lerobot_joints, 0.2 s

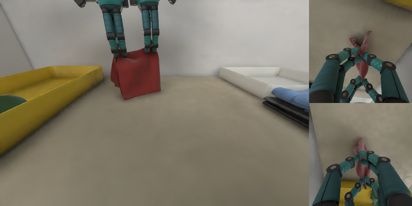R joints 120 30 -73 67 93 -97 -127, 569 14 146, 1 -5 -100, -98 -18 -1, 0, tips 0 -11 146, 12 4 146, -12 7 146. L joints 107 52 -62 92 92 -97 -104, 542 102 135, 1 -5 -100, 98 21 0, 1, tips 0 12 144, 12 -10 145, -12 -3 146. Torso joints 387. Base. Head 0 29. Camera 187 0 158, 88 0 -48, 0 -100 0
{"right_j1.pos": 120.4, "right_j2.pos": 30.2, "right_j3.pos": -72.8, "right_j4.pos": 67.2, "right_j5.pos": 92.9, "right_j6.pos": -97.4, "right_j7.pos": -126.9, "right_grip.pos": 0, "right_thumb_x.pos": 0.0, "right_thumb_y.pos": -11.2, "right_thumb_z.pos": 145.5, "right_index_x.pos": 11.5, "right_index_y.pos": 3.8, "right_index_z.pos": 146.3, "right_middle_x.pos": -11.5, "right_middle_y.pos": 7.1, "right_middle_z.pos": 145.9, "left_j1.pos": 107.2, "left_j2.pos": 52.4, "left_j3.pos": -62.1, "left_j4.pos": 92.2, "left_j5.pos": 92.1, "left_j6.pos": -96.6, "left_j7.pos": -104.0, "left_grip.pos": 1, "left_thumb_x.pos": 0.0, "left_thumb_y.pos": 11.9, "left_thumb_z.pos": 144.1, "left_index_x.pos": 11.5, "left_index_y.pos": -10.0, "left_index_z.pos": 144.7, "left_middle_x.pos": -11.5, "left_middle_y.pos": -3.0, "left_middle_z.pos": 145.8, "t1.pos": 387.3, "forward.pos": 0.0, "left.pos": 0.0, "turn_left.pos": 0.0, "pan.pos": 0.1, "tilt.pos": 28.6}

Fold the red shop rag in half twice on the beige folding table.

{"right_j1.pos": 119.9, "right_j2.pos": 30.1, "right_j3.pos": -72.1, "right_j4.pos": 65.8, "right_j5.pos": 93.2, "right_j6.pos": -96.7, "right_j7.pos": -128.3, "right_grip.pos": 0, "right_thumb_x.pos": 0.0, "right_thumb_y.pos": 1.4, "right_thumb_z.pos": 139.8, "right_index_x.pos": 11.5, "right_index_y.pos": -5.6, "right_index_z.pos": 142.3, "right_middle_x.pos": -11.5, "right_middle_y.pos": -0.8, "right_middle_z.pos": 142.5, "left_j1.pos": 108.0, "left_j2.pos": 51.4, "left_j3.pos": -62.8, "left_j4.pos": 90.0, "left_j5.pos": 91.9, "left_j6.pos": -98.0, "left_j7.pos": -105.0, "left_grip.pos": 0, "left_thumb_x.pos": 0.0, "left_thumb_y.pos": -8.4, "left_thumb_z.pos": 133.3, "left_index_x.pos": 11.5, "left_index_y.pos": 2.0, "left_index_z.pos": 139.5, "left_middle_x.pos": -11.5, "left_middle_y.pos": 14.0, "left_middle_z.pos": 137.6, "t1.pos": 387.3, "forward.pos": 0.0, "left.pos": 0.0, "turn_left.pos": 0.0, "pan.pos": 0.1, "tilt.pos": 28.7}
